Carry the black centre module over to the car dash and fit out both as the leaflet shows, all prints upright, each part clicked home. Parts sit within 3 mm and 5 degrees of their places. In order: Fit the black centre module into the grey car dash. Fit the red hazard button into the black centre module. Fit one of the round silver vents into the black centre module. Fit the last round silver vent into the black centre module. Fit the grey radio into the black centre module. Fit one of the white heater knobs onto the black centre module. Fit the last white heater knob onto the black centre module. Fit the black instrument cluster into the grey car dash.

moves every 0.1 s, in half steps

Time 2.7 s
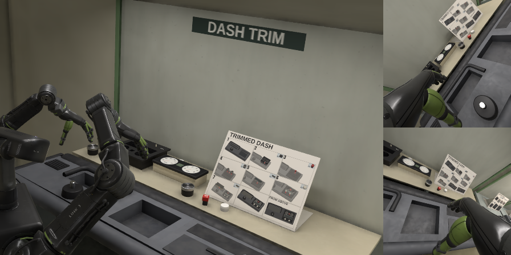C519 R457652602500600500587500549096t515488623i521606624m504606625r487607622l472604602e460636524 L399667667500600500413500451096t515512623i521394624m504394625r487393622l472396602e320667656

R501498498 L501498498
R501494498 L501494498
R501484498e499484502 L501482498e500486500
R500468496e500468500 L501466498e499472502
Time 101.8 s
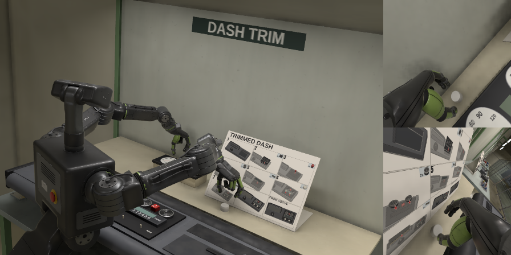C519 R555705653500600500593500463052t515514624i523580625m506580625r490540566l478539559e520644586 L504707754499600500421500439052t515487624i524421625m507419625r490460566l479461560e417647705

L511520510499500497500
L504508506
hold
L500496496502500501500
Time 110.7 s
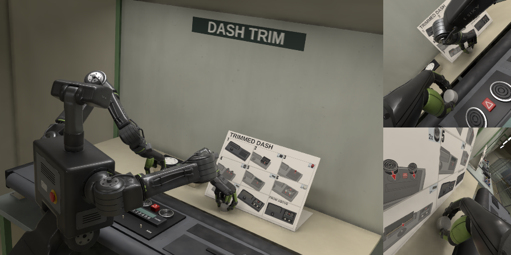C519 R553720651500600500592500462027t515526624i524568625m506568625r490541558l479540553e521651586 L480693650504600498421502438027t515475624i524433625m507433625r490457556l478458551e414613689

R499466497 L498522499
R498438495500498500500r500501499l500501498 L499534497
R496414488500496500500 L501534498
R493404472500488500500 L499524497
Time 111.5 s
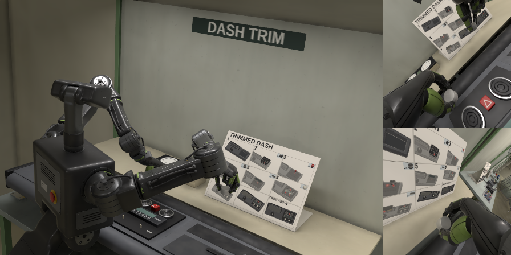C519 R550693637500600501599500484027t515526624i524568625m506568625r490542556l478542551e526635564 L481701650504600498421502438027t515475624i524433625m507433625r490457556l478458551e419617690

R482492423500464500500
R483496425502464501500
R485498426502464501500
R483498425502464501500
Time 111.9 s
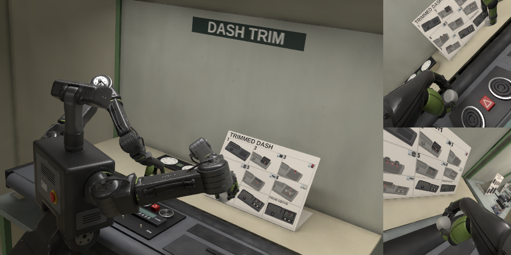C519 R546693618500600503599499515027t515526624i524568625m506568625r490542556l478542551e528635540 L481701650504600498421502438027t515475624i524433625m507433625r490457556l478458551e419617690

R481498425500464500500
R481500425500462500500
R482500427502462501500 L497498501
R484498428503464499500
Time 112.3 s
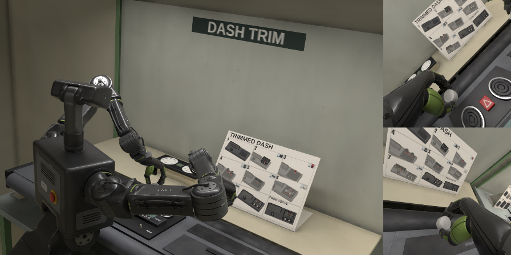C519 R542693602500600504590499543027t515526624i524568625m506568625r490542556l478542551e524642515 L481701650504600498421502438027t515475624i524433625m507433625r490457556l478458551e419617690

R484498428503464499500
R484496439500468500500
R487496455500476500500
R491498473500486500500
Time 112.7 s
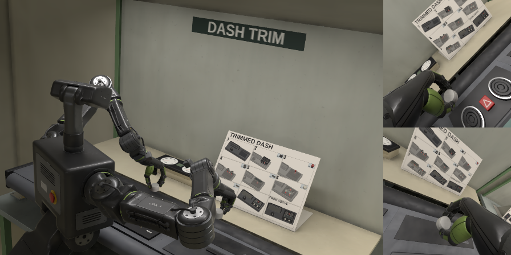C519 R540693590500600505580497561027t515526624i524568625m506568625r490542556l478542551e515652497 L481701649504600498421502438027t515475624i524433625m507433625r490457556l478458551e419617690

R495498490
hold
hold
hold
R496498499
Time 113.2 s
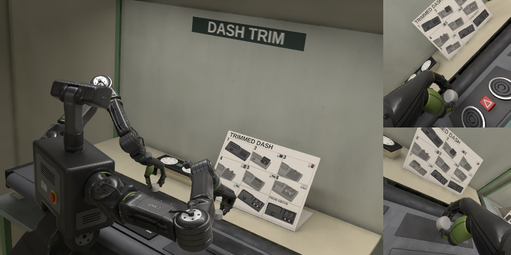C519 R540693589499600505579498561027t515526624i524568625m506568625r490542556l478542551e514653496 L481701650504600498421502438027t515475624i524433625m507433625r490457556l478458551e419617690

hold
L497498503
hold
hold
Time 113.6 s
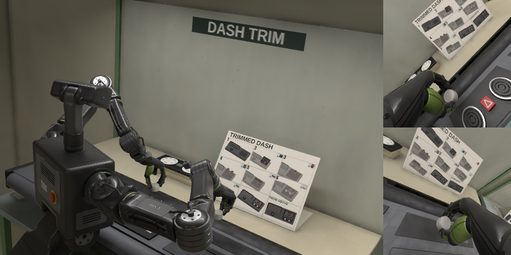C519 R540693589499600505579498561027t515526624i524568625m506568625r490542556l478542551e514653495 L481701650504600498421502438027t515475624i524433625m507433625r490457556l478458551e418617690

Rt504529490i497483495
hold
hold
B494495505
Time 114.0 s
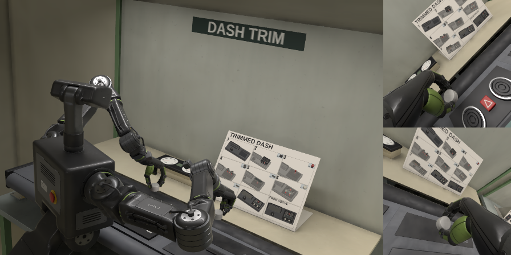C519 R540693589499600505579498561027t515525624i524568625m506567625r490542556l478542551e514653495 L481701650504600498421502438027t515475624i524433625m507433625r490457556l478458551e418617690

B485488513
B474479522
B466471529
B459465535
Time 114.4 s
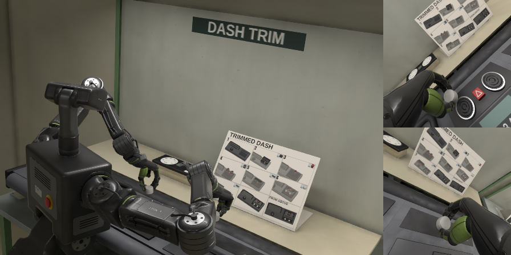C519 R536693585499600504575498566027t515525624i524568625m506567625r490542556l478542551e516653488 L473701642505600498425502434027t515475624i524433625m507433625r490457556l478458551e409617678

L500498494 B455462538
B453460540
B455461539
B459465536
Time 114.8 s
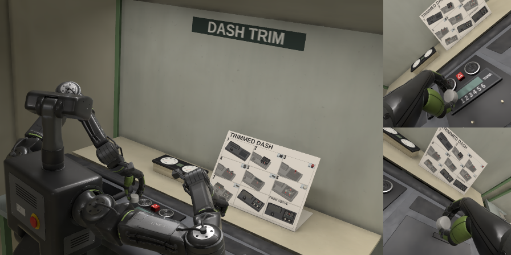C519 R531693573498600505567498574027t515525624i524568625m506567625r490542556l478542551e522653476 L462701622505600499434502425027t515475624i524433625m507433625r490457556l478458551e393617651

B465470531
L498500506500500500500 B473477524
B483486515
B493494506
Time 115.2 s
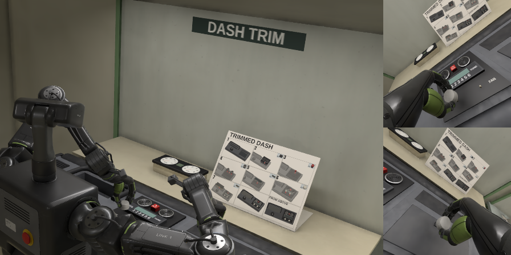C519 R528693565498600505561497579027t515525624i524568625m506567625r490542556l478542551e527653469 L455700609505600500439503421027t515475624i524433625m507433625r490457556l478458551e385617634

L498502510
hold
hold
hold
